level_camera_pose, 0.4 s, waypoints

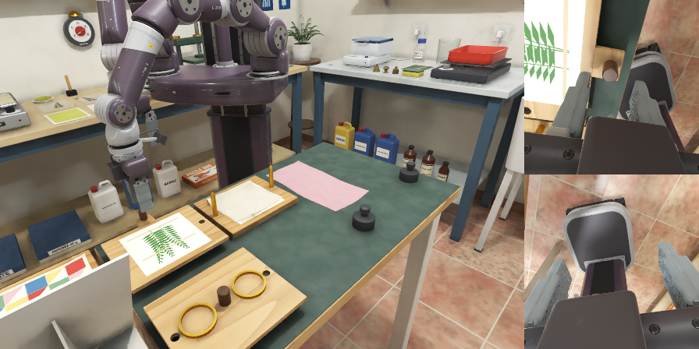R -368 330 850, 0 100 0, -96 0 29, 94. L -311 407 646, 1 100 1, -66 0 75, 44. Base. Camera 490, -3 48 88, 100 5 0
R408583463500600500404500529094 L422602412501600501434500575044 B500500500

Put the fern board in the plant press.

L422602411500600500434500575044 B501499500
